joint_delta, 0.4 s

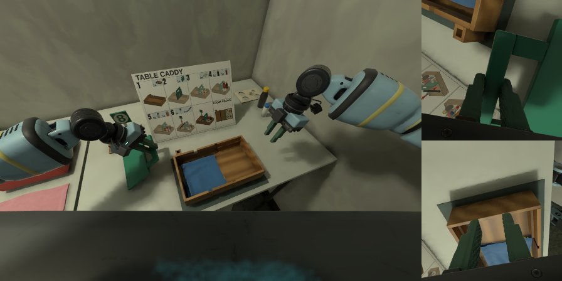R joints 96 50 -79 101 96 -87 -59, 470 -220 146, -9 23 -97, -94 -34 0, 27. L joints 69 63 -62 117 82 -61 72, 451 228 93, 22 -47 -86, -37 77 -52, 19. Torso joints 476. Base. Head 0 52. Camera 140 0 540, 62 0 -79, 0 -100 0

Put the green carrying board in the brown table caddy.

L456557536521582603426481
